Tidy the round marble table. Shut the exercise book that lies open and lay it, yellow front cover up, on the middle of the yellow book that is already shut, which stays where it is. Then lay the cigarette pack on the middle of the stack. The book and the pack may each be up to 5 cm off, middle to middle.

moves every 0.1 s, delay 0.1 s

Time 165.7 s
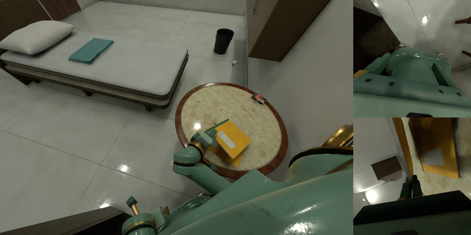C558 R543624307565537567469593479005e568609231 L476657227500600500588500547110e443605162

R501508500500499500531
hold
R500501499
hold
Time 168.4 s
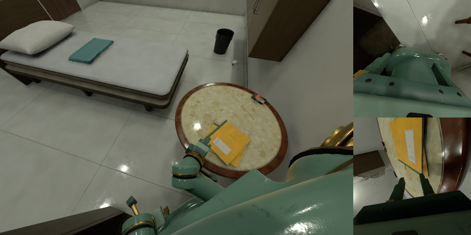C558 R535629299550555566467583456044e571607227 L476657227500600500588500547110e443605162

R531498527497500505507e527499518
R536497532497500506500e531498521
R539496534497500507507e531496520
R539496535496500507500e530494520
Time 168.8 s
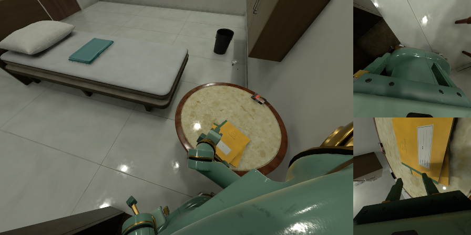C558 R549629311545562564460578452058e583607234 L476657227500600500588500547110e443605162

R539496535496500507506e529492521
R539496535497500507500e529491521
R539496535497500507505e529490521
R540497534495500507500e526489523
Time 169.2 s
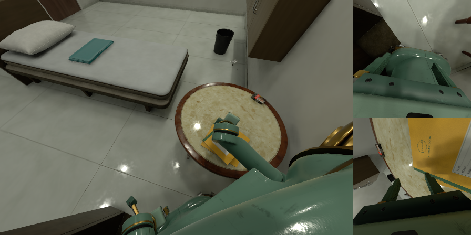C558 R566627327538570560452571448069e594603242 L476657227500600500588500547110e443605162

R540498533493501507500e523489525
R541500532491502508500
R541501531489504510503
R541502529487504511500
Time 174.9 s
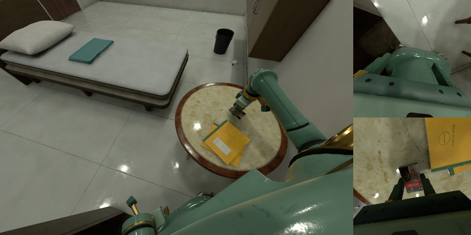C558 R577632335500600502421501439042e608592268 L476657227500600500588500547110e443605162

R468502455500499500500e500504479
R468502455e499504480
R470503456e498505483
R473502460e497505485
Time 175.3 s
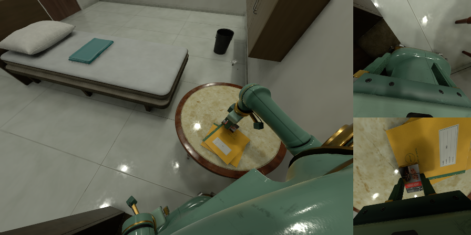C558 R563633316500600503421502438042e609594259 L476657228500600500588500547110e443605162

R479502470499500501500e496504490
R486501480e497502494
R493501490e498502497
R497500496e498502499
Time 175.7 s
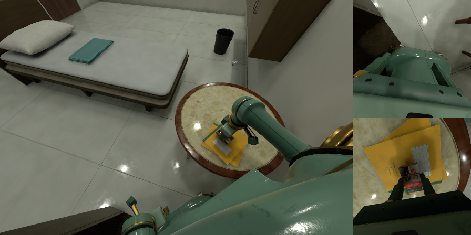C558 R556634305499600502421500438042e608594256 L476657227500600500588500547110e443605162

hold
hold
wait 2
R500500500
R500500501
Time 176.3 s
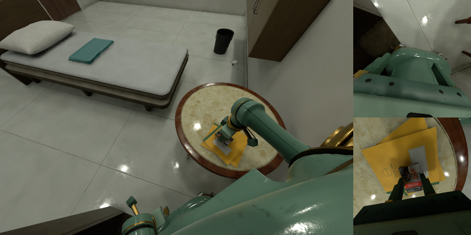C558 R556634305499600502421500438042e608595256 L476657227500600500588500547110e443605162

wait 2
R500500499
hold
R500502499
R499504499
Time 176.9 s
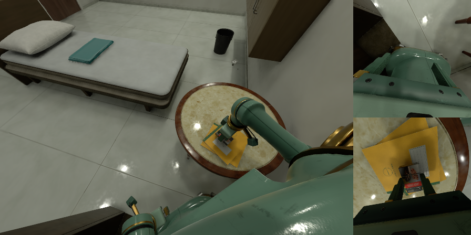C558 R556634305499600502421500438042e608595256 L476657227500600500588500547110e443605162

R499507499
R499510499
R500511499
R500509500
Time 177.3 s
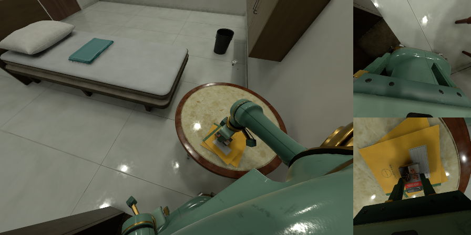C558 R556637305499600501421500438042e606596253 L476657227500600500588500547110e443605162

R499505500500500500532
R499502499e495503497
Re496503497
hold
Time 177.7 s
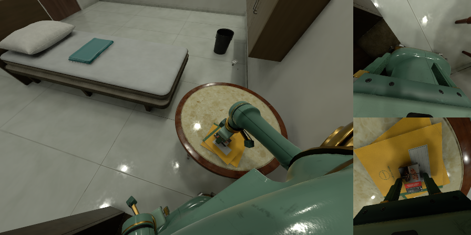C558 R556639305499600501421500438074e604598252 L476657228500600500588500547110e443605162

hold
hold
R500494500
R499487502
R499478508
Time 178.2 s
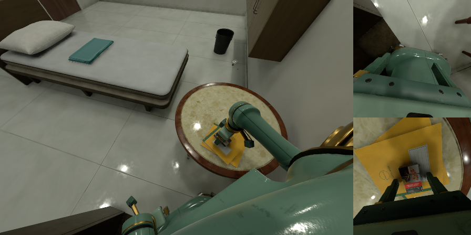C558 R556638306499600501421500438074e606596254 L476657227500600500588500547110e443605162

R499471516
R498467527501500500500e513479549
R497466535e508476553
R497466537e505474551
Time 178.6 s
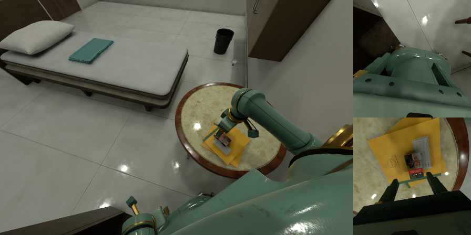C558 R555625315499600502421501438074e612587274 L476657227500600500588500547110e443605162

R498468535e502475543
R499476526e499482529
R499485517e497490516
R499493508e497498506
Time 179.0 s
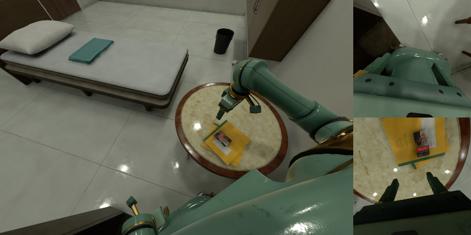C558 R555613328499600502421500438074e613577288 L476657227500600500588500547110e443605162

Re498502501
hold
hold
hold
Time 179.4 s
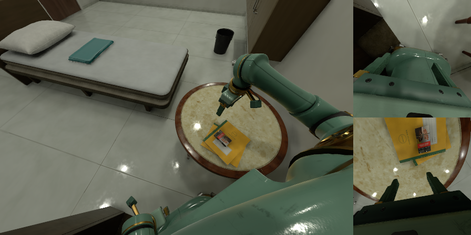C558 R555612329499600502421500438074e613577289 L476657227500600500588500547110e443605162

hold
hold
hold
hold
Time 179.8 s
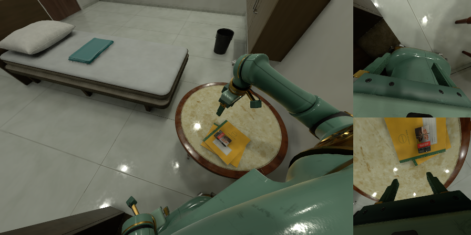C558 R555612329499600502421500438074e613577289 L476657227500600500588500547110e443605162

hold
hold
hold
hold
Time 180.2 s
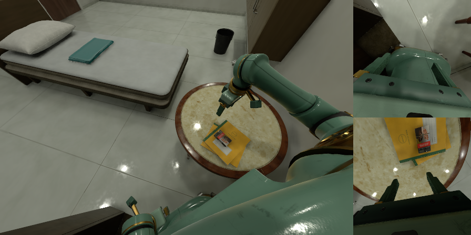C558 R555612329499600502421500438074e613577289 L476657227500600500588500547110e443605162

done
